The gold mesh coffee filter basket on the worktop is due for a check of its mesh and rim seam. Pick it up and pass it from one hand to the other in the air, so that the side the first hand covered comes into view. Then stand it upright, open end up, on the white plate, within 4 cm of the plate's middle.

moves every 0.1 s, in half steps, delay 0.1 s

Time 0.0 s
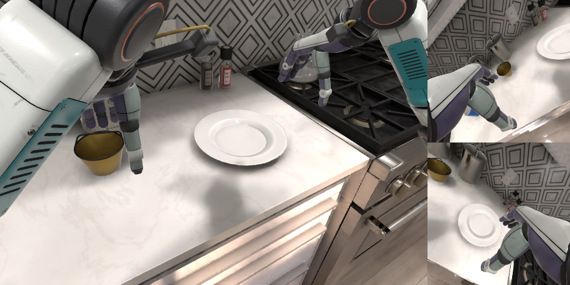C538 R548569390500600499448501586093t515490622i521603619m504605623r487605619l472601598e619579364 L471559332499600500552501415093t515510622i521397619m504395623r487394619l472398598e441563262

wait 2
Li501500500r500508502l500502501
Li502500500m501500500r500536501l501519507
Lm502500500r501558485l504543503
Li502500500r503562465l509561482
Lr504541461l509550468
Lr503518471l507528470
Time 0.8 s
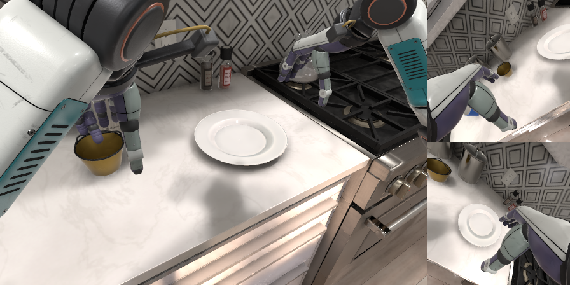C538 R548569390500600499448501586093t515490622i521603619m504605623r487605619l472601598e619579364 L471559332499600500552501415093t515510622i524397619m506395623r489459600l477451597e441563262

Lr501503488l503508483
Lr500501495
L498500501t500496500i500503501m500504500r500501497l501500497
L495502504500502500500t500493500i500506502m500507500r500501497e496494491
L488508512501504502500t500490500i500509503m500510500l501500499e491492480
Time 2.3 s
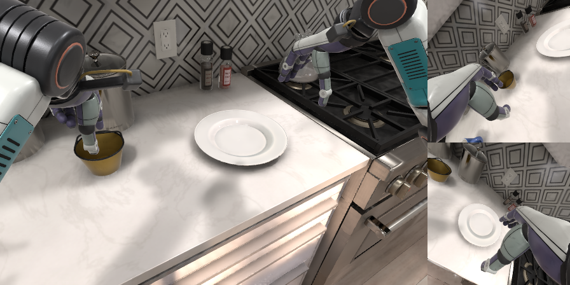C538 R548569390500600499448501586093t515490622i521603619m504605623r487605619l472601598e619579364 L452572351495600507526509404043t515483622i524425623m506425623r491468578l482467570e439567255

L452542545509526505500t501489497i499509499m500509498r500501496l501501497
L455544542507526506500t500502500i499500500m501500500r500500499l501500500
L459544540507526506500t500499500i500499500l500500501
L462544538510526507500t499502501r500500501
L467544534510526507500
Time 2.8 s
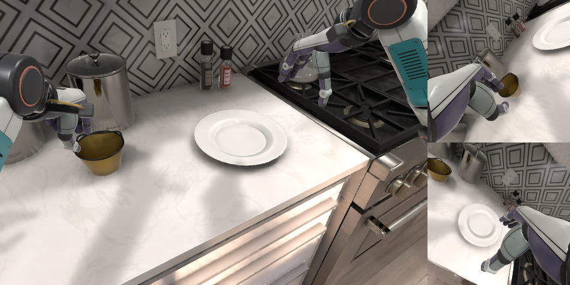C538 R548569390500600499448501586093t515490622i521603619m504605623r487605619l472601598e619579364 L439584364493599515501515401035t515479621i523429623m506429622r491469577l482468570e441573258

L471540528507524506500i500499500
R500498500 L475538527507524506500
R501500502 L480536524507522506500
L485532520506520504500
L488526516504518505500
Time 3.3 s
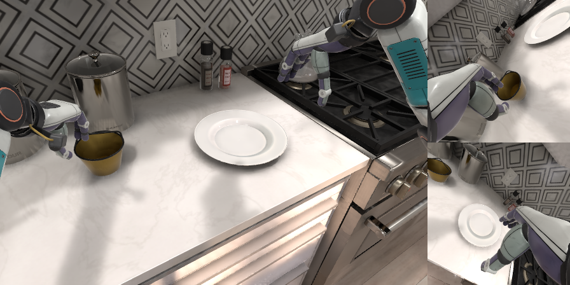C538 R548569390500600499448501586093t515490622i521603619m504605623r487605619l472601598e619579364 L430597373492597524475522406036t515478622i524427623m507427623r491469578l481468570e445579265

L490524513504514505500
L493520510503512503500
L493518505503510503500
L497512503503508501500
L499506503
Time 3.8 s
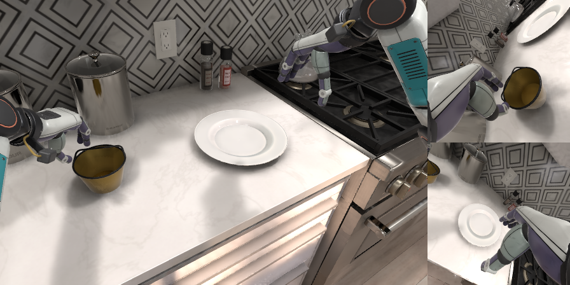C538 R548569390500600499448501586093t515490622i521603619m504605623r487605619l472601598e619579364 L428603377493596528463524410036t515478622i524427623m507427623r491469578l481468570e448580269

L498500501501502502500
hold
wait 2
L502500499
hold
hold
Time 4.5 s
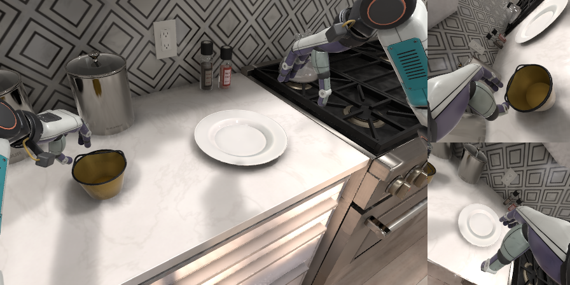C538 R548569390500600499448501586093t515490622i521603619m504605623r487605619l472601598e619579364 L428604377493595529461524411036t515478622i524427623m507427623r491469578l481468570e448580270

L499494498500502500500
L500492496500506500500
L502490490500510500500
L502488484500514500500
L499488474500518500500
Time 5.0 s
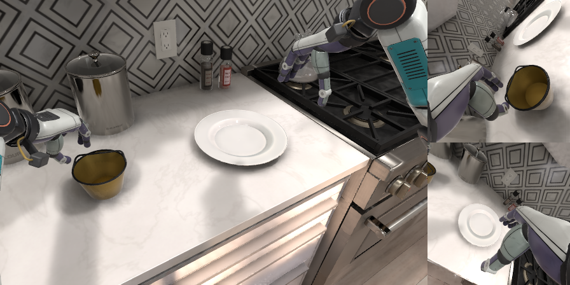C538 R548569390500600499448501585093t515490622i521603619m504605623r487605619l472601598e619579364 L428602375494595529456524413036t515478622i524427623m507427623r491469578l481468570e448580270

L498492466500520500500
L500496461500522500500
L502500460499522498500
L501510467499522498500
R500500500 L499516474500520500500
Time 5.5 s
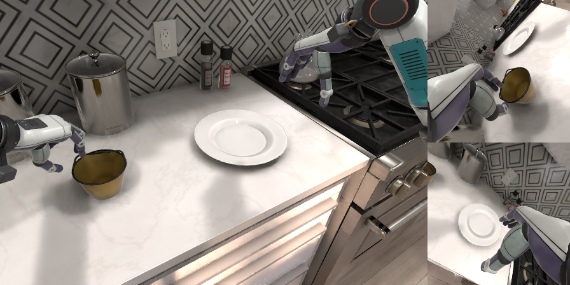C538 R548569390500600499448501586093t515490622i521603619m504605623r487605619l472601598e619579363 L428602365501595530438524425036t515478622i524427623m507427623r491469578l481468570e446580266

R500498500 L501518482500518500500
L501516488500514500500
L503514497498510501500
R502500499 L504510500498506501500
hold
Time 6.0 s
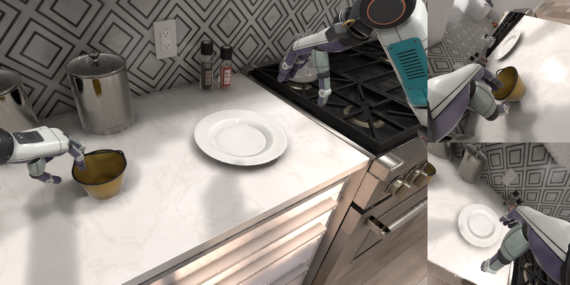C538 R548569390500600499448501585093t515490622i521603619m504605623r487605619l472601598e619579364 L429606363504596529430524433036t515478622i524427623m507427623r491469578l481468570e447580268

L502500499
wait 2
Lt500498500i500501500m500502500
L500502500t500495500i500504500m500505500
L500506500
L503508501t500496500i500504500m500504500
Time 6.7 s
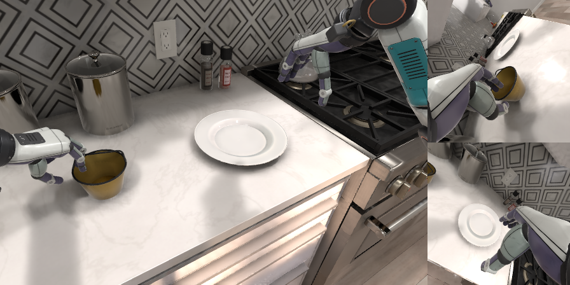C538 R548569390500600499448501586093t515490622i521603619m504605623r487605619l472601598e619579364 L429607363504596529429524433029t515475622i524430623m507431623r491469578l481468570e447580268

L503508501i500501500
L503510503t501488497i499506499m499506498r500501497l501500498
L503512501t500499500i500502500m500501500r500500499l501500500
L503510501t500494499i500503500m500504499r500500499l501500499
L501508502t499505502i501499501m500498501r500500501l500499502
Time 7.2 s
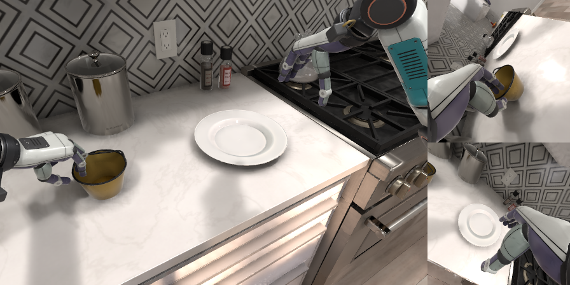C538 R548569390500600499448501586093t515490622i521603619m504605623r487605619l472601598e619579364 L429610363504596529430524433019t515469621i523434623m506435622r491469577l482468570e448582268

L501508502
L503510501i500499500
L503510501t500502500
L503508501m500499500l501500500
L503508501
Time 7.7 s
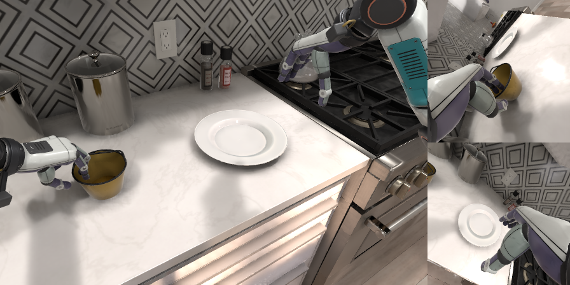C538 R548569390500600499448501586093t515490622i521603619m504605623r487605619l472601598e619579364 L430613364504596529429524433024t515472622i524433623m506433623r491469578l481467571e448583269

L502508499
L502506499
hold
L500500500
hold
hold
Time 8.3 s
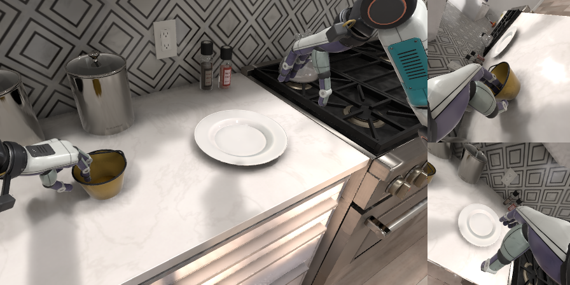C538 R548569390500600499448501585093t515490622i521603619m504605623r487605619l472601598e619579364 L430614364504596529429524433024t515472622i524433623m506433623r491469578l482468570e448584269

hold
hold
L502498499
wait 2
Lt500499500m500501500
Lt500495500i500504500m500504500
Lm500505500
Lt500495500i500505500m500505500
Lt500496500i500505499m500505500
Lt500496500i500505499m500505500
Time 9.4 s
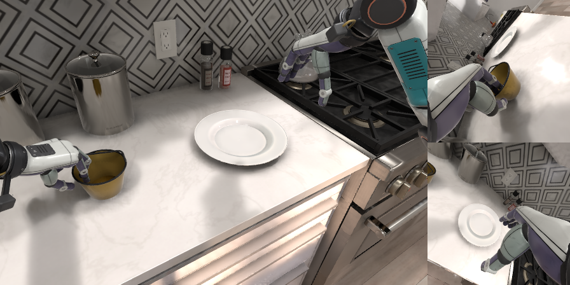C538 R548569390500600499448501586093t515490622i521603619m504605623r487605619l472601598e619579364 L430614364504596529429524433014t515467622i524438623m506438623r491469578l482468570e448584269

Lt500496500m500505500
Lt500496500i500501500m500505500
Lt500496500m500505500
Lt500496500i500501500m500505500
Lt500498500i500504499m500500499
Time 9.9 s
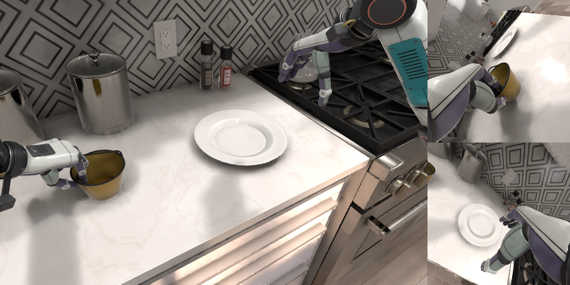C538 R548569390500600499448501586093t515490622i521603619m504605623r487605619l472601598e619579364 L430614364504596529429524433004t515462622i524441622m506445623r491469578l482468570e448584269

Lt500501500m500499500
Li500502500
Lt501492497i499502500m500506499r500500499
Lt502484493i499505498m499510496r500501496l501501496
Lt502484493i499506498l502501496
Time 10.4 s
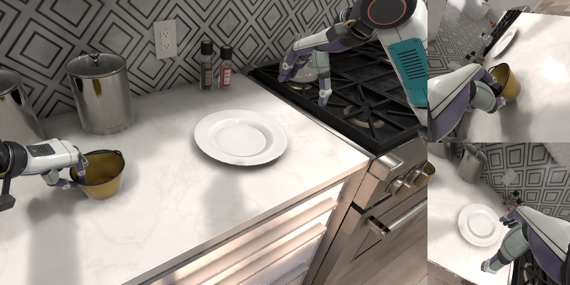C538 R548569390500600499448501586093t515490622i521603619m504605623r487605619l472601598e619579364 L430614364504596529429524433003t515462622i524444622m506445623r491469578l482468570e448584269

Lt501485494i499506498r500501496
Li498507498r500501496l502500496
Lt501485494m500508496r500501496l501501496
L503498501r500501496
Lt501484493m499509496r500501496l501501496
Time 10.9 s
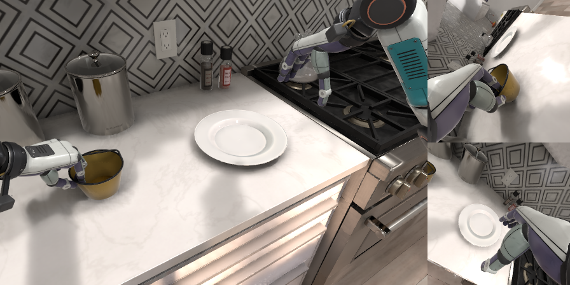C538 R548569390500600499448501585093t515490622i521603619m504605623r487605619l472601598e619579364 L430614364504596529430524433000t515460622i523445621m506446623r492471572l483469563e448584268

Lr500501496l501500496
Lt501483493r500501496
L499498498i499507498m500509495r500501496l500500498
L498494496t502482492m500510495r500500496l500500498
L499488498
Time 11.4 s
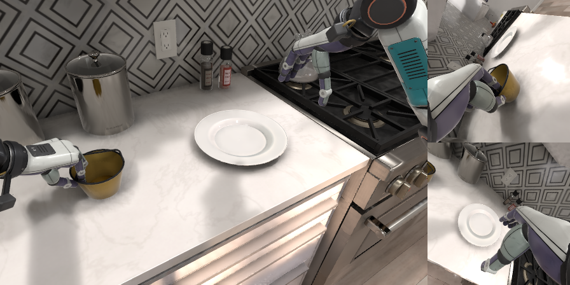C538 R548569390500600499448501586093t515490622i521603619m504605623r487605619l472601598e619579364 L430614364504596529429524433000t515460622i523445621m506446623r492472568l484470559e448584269

L502478499t502481492r500500497l500499499
L504472500t502481491r500500497
L504468500i499507497m499511494
L504466500i499508497r500499498
L507468501t502481491
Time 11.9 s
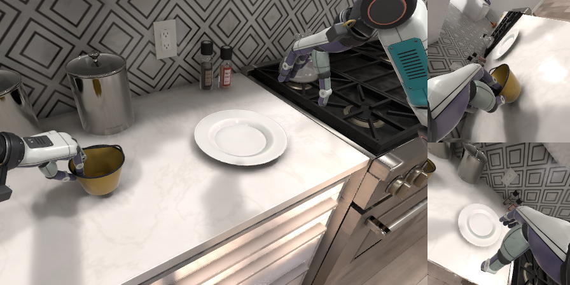C538 R548569390500600499448501586093t515490622i521603619m504605623r487605619l472601598e619579364 L431608364504596529430524433000t515460622i523445621m507446623r492472565l483469556e448582268

L509472500
L509476500
L509480500e495490498
L507488501e497492497
L504492500e497496499
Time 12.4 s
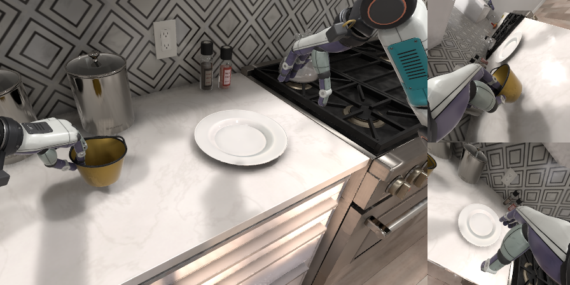C538 R548569390500600499448501585093t515490622i521603619m504605623r487605619l472601598e619579364 L433601365504596529430523433000t515459621i523445621m509446623r492471564l483469556e447579268

hold
Lm497512493
hold
hold
hold
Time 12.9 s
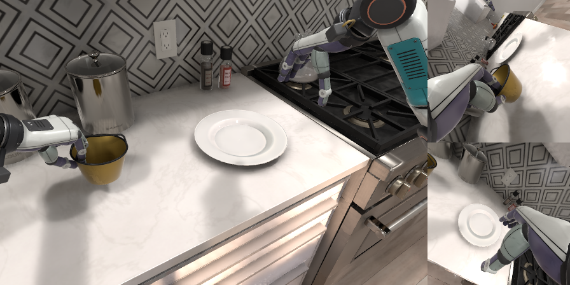C538 R548569390500600499448501585093t515490622i521603619m504605623r487605619l472601598e619579364 L433601365504596529430524433000t515459621i523445621m509447623r492471564l483469556e446579268

R501498497i501500500r500496501
Rm501500500r500473503l501488505
Ri502500500m502500500r501445491l504462505
Rm502500500r503437468l508440489 L499500498
Rr504452457l509445471
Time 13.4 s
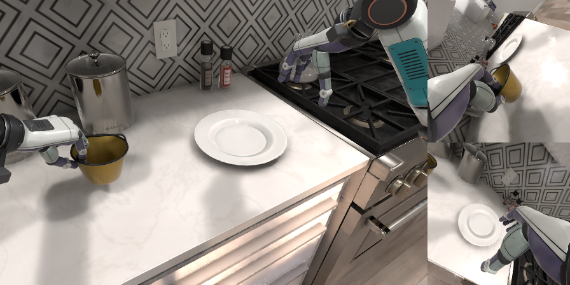C538 R548569390500600499448501586093t515490622i523603619m505605623r488566619l474578605e619579364 L433601365504596529429524433000t515459621i523445621m509447623r492471564l483469556e447579268

Rr503478467l507467470 Lt503481491i499507498m496513493
Rr501493484l504488478
Rr500499495l502497491
Rt500503500i500498501m500497500r500499497l502499495
R498500496500498500500t500506500i500495502m500494500r500500498e504494500 L504498500
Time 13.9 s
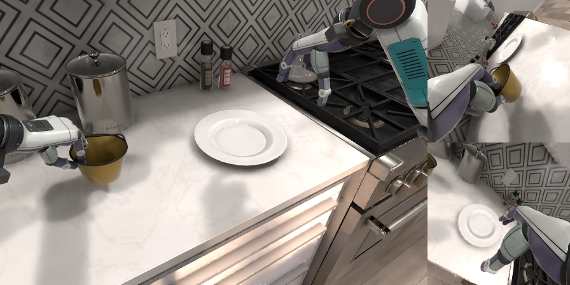C538 R548569390500600499448501585093t515490622i523603619m506605623r491532580l481533573e619579364 L433601365504596529430524433000t516460622i524445621m509447623r492471564l483469556e446579268

R492500497501496502500t500509500i500492503m500491500l501500499e509490500 L507496501
R484498498503492501500t500511500i500490503m500489500e505488502 L507496501502500499500
R476498500503488501500t500511500i500489502m500489500e503488503 L509494500502498499500
R469498498503486503500t500512500i500489502m500489500e497484503 L512492501
R464498498505482502500t500511500i500489501m500489500e497486503 L516490502501498497500
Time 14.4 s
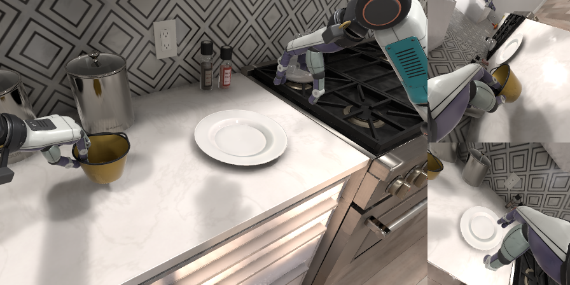C538 R543569390500600501442499581072t515504622i523590623m506591623r491531578l481532571e620575364 L435600365504595530430524433000t516460622i524445621m509447623r492471564l483469556e446580267

R459500496506478504500t500508500i500489500m500488500e488494503 L519488505503496497500
R455502496504476505500t500506500i500491500m500488500 L522488506504496498500
R450504496506474504500t500505500i500492500m500490500 L527490506502496499500
R449506494507472506500t500505500i500497500m500495500 L533490505502496499500
R451508493507470506500t500507500i500495500m500497500 L538488503504496498500
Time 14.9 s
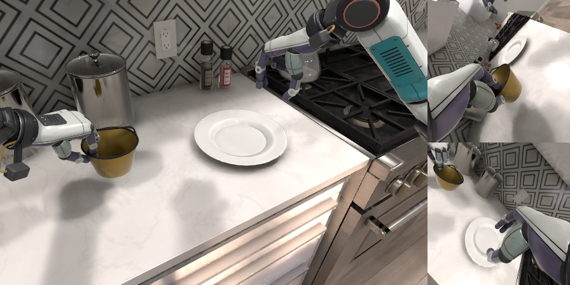C538 R531569389496600506425493566044t515516622i523576623m506574623r491531578l481532571e614576365 L441597367505595531433526431000t516460622i524445621m509447623r492471564l483469556e446582265

R452508495509470505500t500498500i500496500 L539488505504496498500m496514492
R453508497509468505500t500507498i500491499m500493498r500499497l501500498 L541490508504494498500
R455510496507466506500t500498500i500499500m500499500r500500499l501500500 L546492510
R459514496507468506500t500503500 L551492511503496497500t503481491m497513493
R463516496509468505500t500502501m500503501r500500501 L552492510503494497500
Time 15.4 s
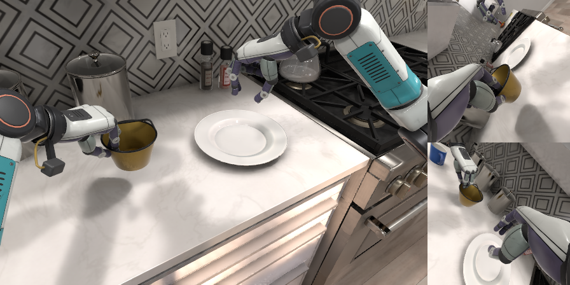C538 R517572388489599510409486539034t515520622i523569623m506570622r491531577l482532570e608579365 L453595369504594534436529429000t515460622i524445621m507447623r492471564l483469556e446585263

R466518497509468505500 L552492510504494498500
R471518498507470506500 L552494510504496498500
R474518496506470504500 L553496507502496499500
R479518496506472504500 L552496508502496499500e502500504
R483516496506474504500 L548496509504496498500
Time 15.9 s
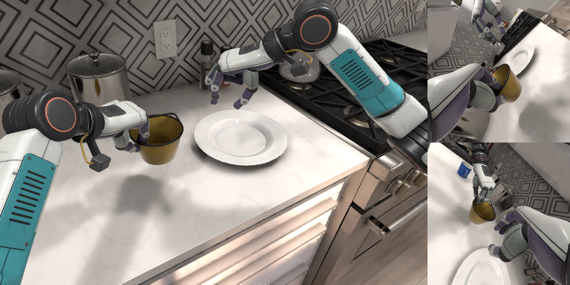C538 R508578388482598513402481509034t516523622i523572623m506572623r491531578l482532570e605583364 L468593372504593537441532426000t516460622i524445621m509447623r492471564l483469556e447587264

R487514499506478504500 L543496509
R491514500505480502500 L540496506502498499500
R493512499503482503500 L535496504502498499500
R494510496503486503500 L530498504502498499500
R497510497503490501500 L523498503502498499500
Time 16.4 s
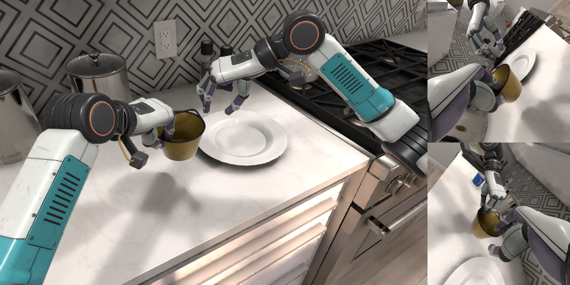C538 R505581388477596513403478490034t516523622i523572623m506572623r491531578l482532570e603585363 L478593374504592538443533425000t516460622i524445621m509447623r492471564l483469556e448588265

R497506499 L514500502
R499502498500496500500 L509500500
hold
R500500500
hold
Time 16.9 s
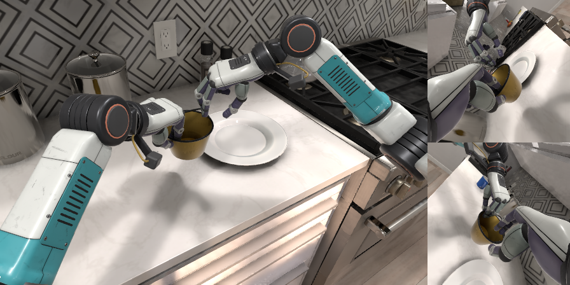C538 R505583387476596513404478484034t516523622i523572623m506572623r491531578l482532570e602586363 L482593374504592539443534425000t516460622i524445621m509447623r492471564l483469556e449588266

hold
Rt499504500i500495500m500497500
R499504498t500504499i500497499m500499499
R499508498t501512497i500492499m500494499r500500497l501500499 Lt504481491i499506498
R499510498503500501500t500502500i500499500m500498500r500500499l501500500
R499508498t500503499i500498500m500499500
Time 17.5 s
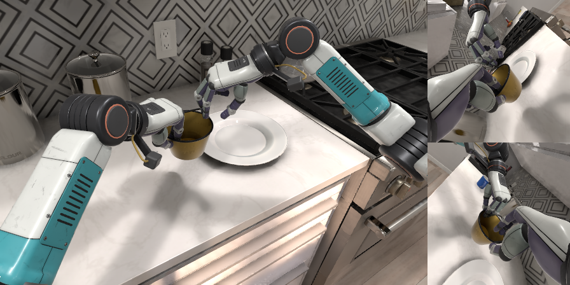C538 R504584387476596513404478484022t516530621i523566623m506568622r491531577l482532570e603587362 L481593374504592539443534425000t516460622i524445621m509447623r492471564l483469556e449588266

R498510501t500510497i500494499m500495498r500499497l501500498 L500498500
R499512503t499498500i500501500m500499500r500500501l500501501 L500498500
R500510500t499496501r500500501 L500498500
R499510498
R497510499501500502500
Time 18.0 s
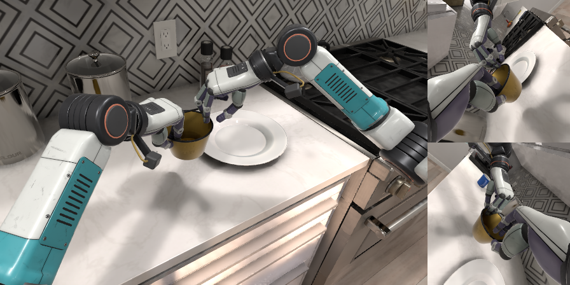C538 R504587387475596514404478484019t515531621i523565623m506566622r491531578l482532570e603588362 L481593374504592539443534425000t516460622i524445621m509447623r492471564l483469556e449588266

R497510497
R497508497
R497510497502500499500
R497510499
R497510499
